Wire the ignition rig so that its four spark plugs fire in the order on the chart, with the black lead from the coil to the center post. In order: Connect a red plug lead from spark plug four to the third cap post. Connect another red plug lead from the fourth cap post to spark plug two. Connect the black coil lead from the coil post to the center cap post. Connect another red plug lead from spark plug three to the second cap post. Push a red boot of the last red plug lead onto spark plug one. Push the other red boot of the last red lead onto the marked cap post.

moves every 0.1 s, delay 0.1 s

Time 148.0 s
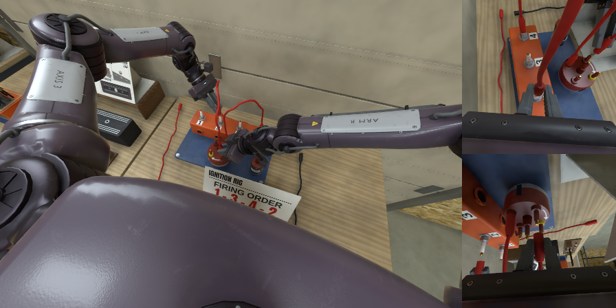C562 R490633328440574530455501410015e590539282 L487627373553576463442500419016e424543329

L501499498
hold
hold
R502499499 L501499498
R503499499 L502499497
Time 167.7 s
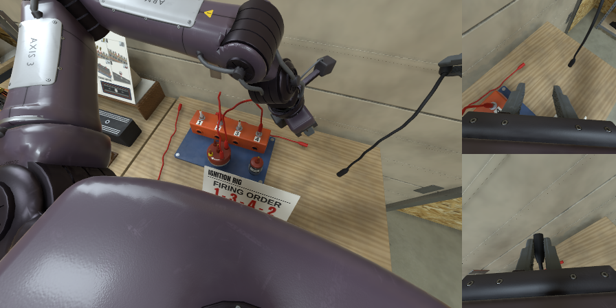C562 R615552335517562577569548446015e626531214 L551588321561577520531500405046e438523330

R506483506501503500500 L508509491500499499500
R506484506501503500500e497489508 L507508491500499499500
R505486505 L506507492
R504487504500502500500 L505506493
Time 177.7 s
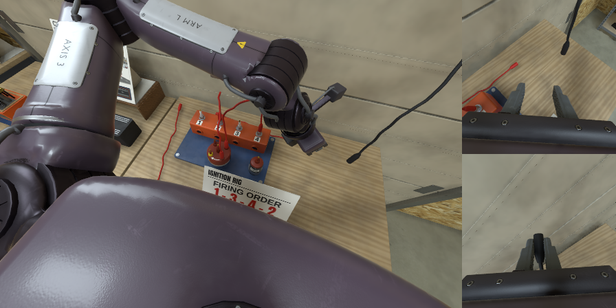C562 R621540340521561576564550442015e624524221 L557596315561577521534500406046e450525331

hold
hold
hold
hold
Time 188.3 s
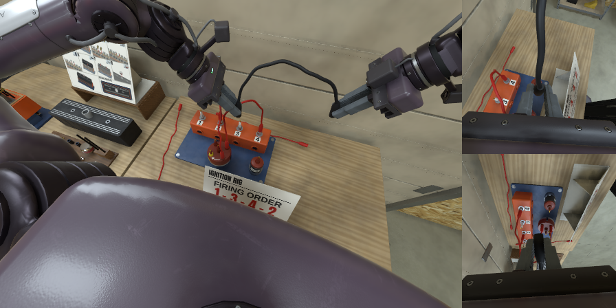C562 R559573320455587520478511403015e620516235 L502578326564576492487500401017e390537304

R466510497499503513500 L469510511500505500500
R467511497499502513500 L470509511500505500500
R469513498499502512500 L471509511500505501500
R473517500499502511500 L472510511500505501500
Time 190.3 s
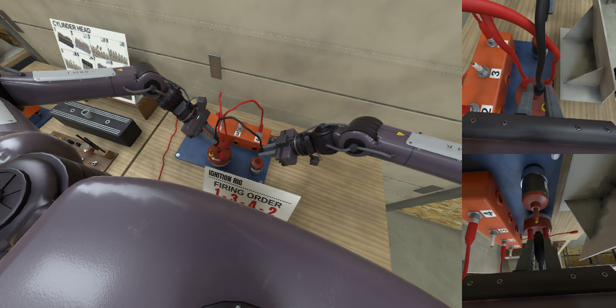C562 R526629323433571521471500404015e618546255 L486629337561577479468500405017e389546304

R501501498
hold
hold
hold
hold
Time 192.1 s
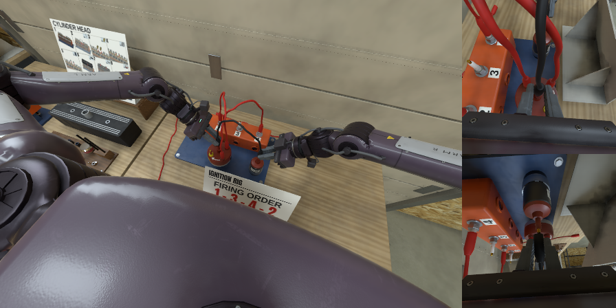C562 R526634323433571521471500404015e617549256 L487633337561577479468500405017e391547306

R501505499 L501505498
R501505499 L501505498
R500505499 L501505499
R500506499 L501505499
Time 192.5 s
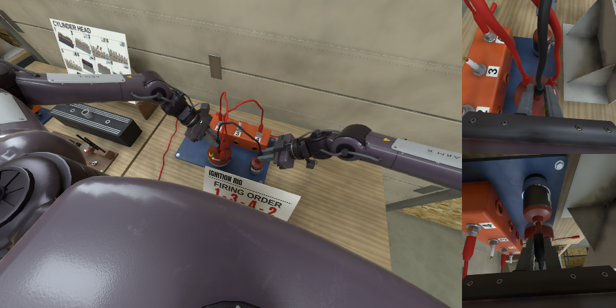C562 R527636323433571521471500404015e617551257 L487636337561577480469500405017e392547307

R501506498 L500506498
R501507498 L500507498
R500508500e497502504 L501509499
R500508500 L501511498
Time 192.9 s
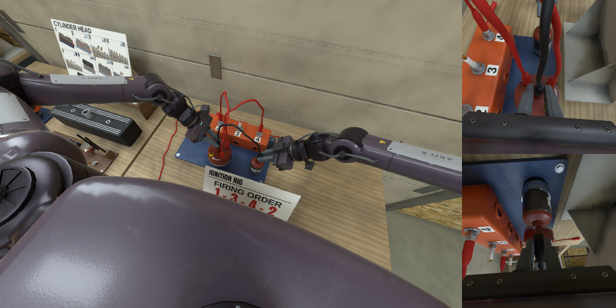C562 R527639324432571521471501404015e617552258 L487638338561577480469500405017e392548308

R500508500 L502508498
R500507499 L502506498
R500508499 L502507498
R500509500 L502508498
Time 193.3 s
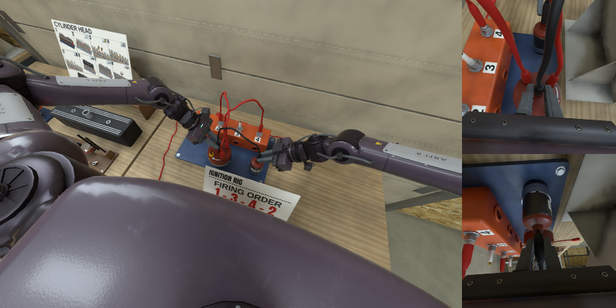C562 R527641324432570521471501404015e616553259 L487641338561577480469500405017e393548310

R500510500 L502509498
R500510499 L502509498
R500509499 L502508498
L502507498500500500500
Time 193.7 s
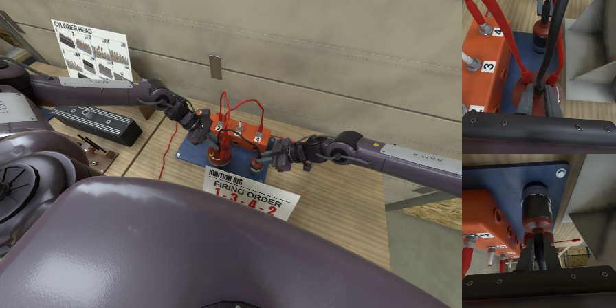C562 R527642324432570521471500404015e616554259 L487642338561576480468500405017e394549311

R500509499
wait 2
R500506499 L502505498
R500504499 L502502498
R500501499 L502500498
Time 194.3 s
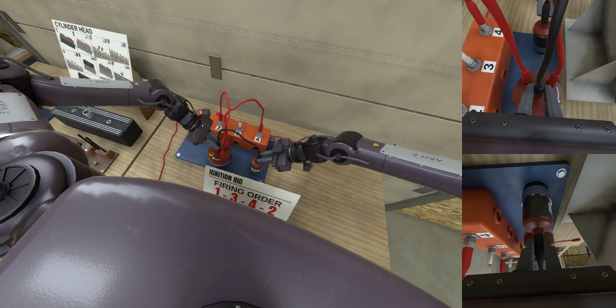C562 R527642324432570521471501404015e616555259 L487642339561576480468500405017e394549311

R500499499 L502497498
R500498499 L502496498
R500497499 L502495498
hold
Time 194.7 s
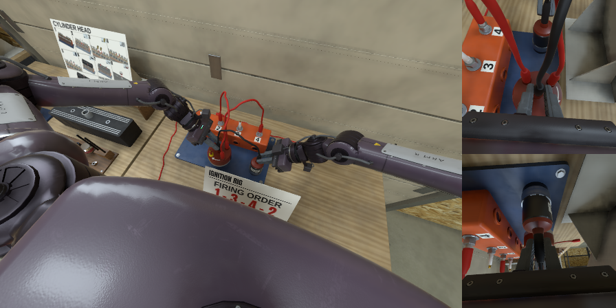C562 R527642323432571520471500404015e616554258 L487642337561577480469500405017e393549309

hold
R500498499 L502496498
R500500499501500501517 L502498498500500499515
L502498498500500499510
hold
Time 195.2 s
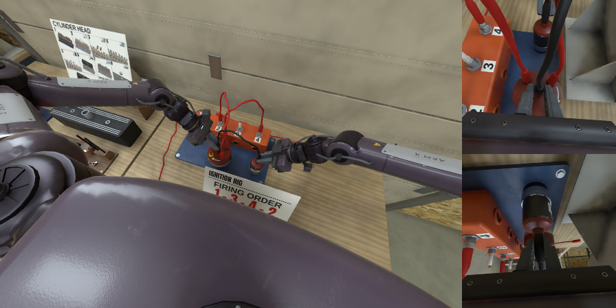C562 R527642323432571521471500404015e616554257 L487642337560577480469500405017e393549309

hold
hold
hold
hold
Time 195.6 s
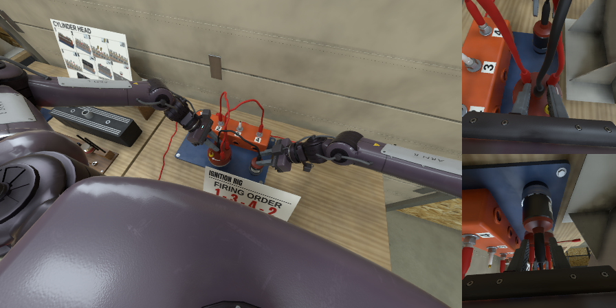C562 R526642323432570521471500404032e616554258 L487642337561577480469500405027e393549309

R501500499
hold
hold
hold
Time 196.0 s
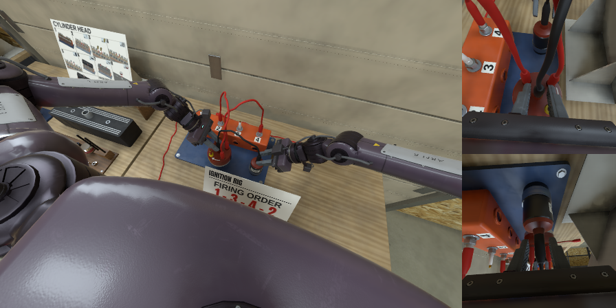C562 R527642323432570521471500404032e616554258 L487642337561577480469500405027e393549309

hold
R504496497 L498496499
R508491496 L495492500
R515485494500501499500 L490486502
R521480492500501499504e510484486 L486481503
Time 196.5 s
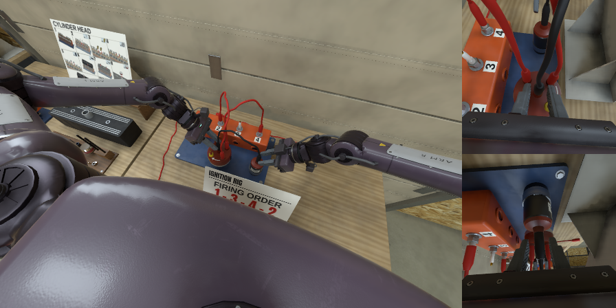C562 R529640322432571521471500404032e617553256 L485639337561577480469500405027e392548308

R525480491499500497500 L485478502
R528483490498500495500 L486477502500500500504
R532487490497501492500 L488476502500499500500
R535492490496502488500 L489475501500498500503
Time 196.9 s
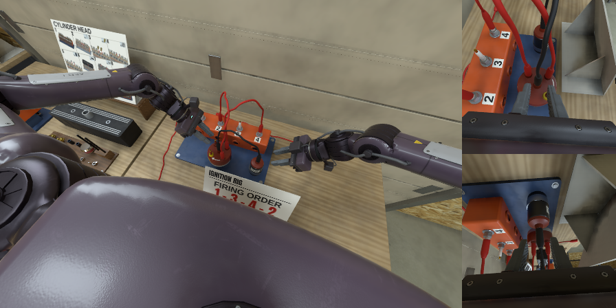C562 R541632319437575520470500405036e622546249 L479630340561577480469500405027e388547302

R536494490495502487500 L491474500500498500500
R536495489495502486500e499481496 L492473499500497500500
R537496489494503485500 L493473498500497500500
R536496489494503485504 L494472497499497500500
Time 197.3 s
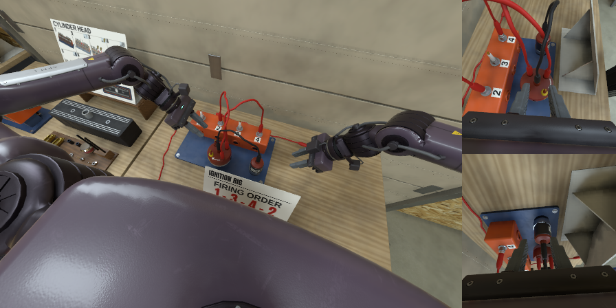C562 R556629315454587517466500406036e623537244 L474618340562577483473500404030e383547295

R535498491495502485500 L495472497499497500503
R533501493494501485500 L496473497500497500506
R531504494493501485500e491486515 L498473496500497500500
R530505495494502485500 L499473496500496500505
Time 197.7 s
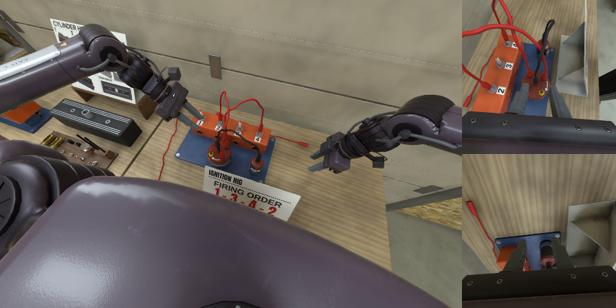C562 R571629312475596509463500407040e622532244 L472605339563576486478500402036e381547290

R529504495494502484500 L501472496500496500500
R528504494493501484500 L503471496500496500503
R529504495494501485500 L505472495500496500500
R529504496494501485504 L505472495500496500504
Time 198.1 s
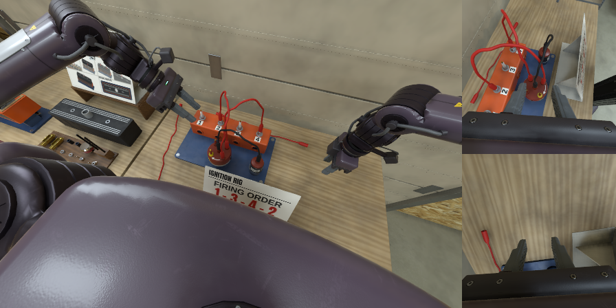C562 R584631310499600500461499408040e618527251 L473593338564577490485500401042e380548287

R528504496494502485500e484494522 L505473494500496500500
R525503496494502486500 L505475495500496500500
R519501497496501490500 L504481496500497500500
R511501498498500494497 L502488497500498500500
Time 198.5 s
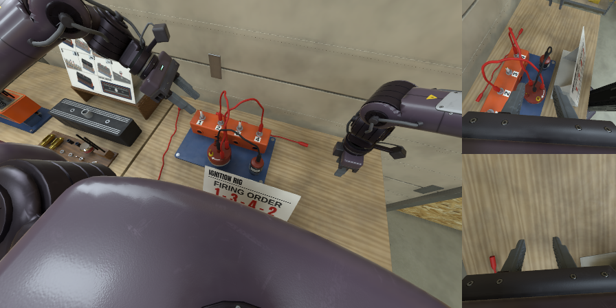C562 R596632309519598491459500409044e612524259 L475582336564577494491500400046e379547287

R506501498499500497500 L502493497
hold
R500499499500500500507
R500499499 L500500499
